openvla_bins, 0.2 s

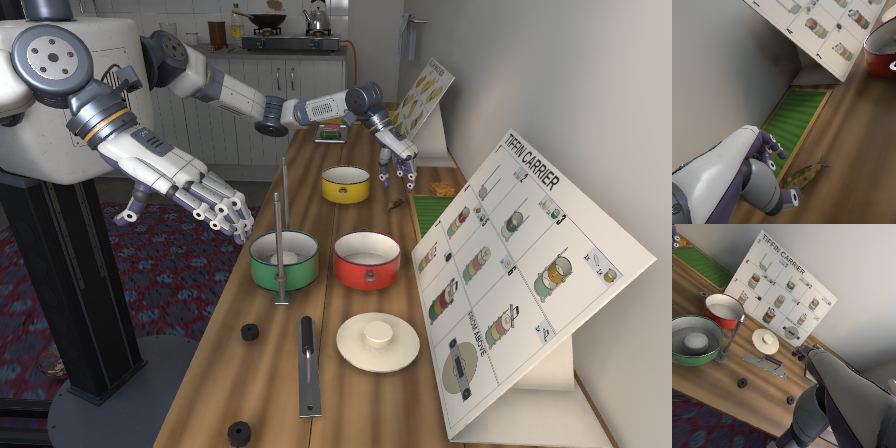R -190 10 553, -1 88 47, 99 7 -10, 96, tips 15 -35 108, 21 127 109, 4 129 110, -13 129 106, -31 124 85. L 150 -96 1072, 2 89 45, -83 -23 50, 28, tips 15 -17 125, 15 -77 126, 6 -44 74, -10 -40 66, -21 -39 60. Base. Camera 473, 1 -88 -47

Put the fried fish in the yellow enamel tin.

128 128 128 128 128 128 255 128 128 128 128 128 128 128 128 128 128 128 128 128 128 128 127 136 131 128 130 129 69 128 127 128 128 128 128 128 128 128 128 128 128 128 128 128 128 128 128
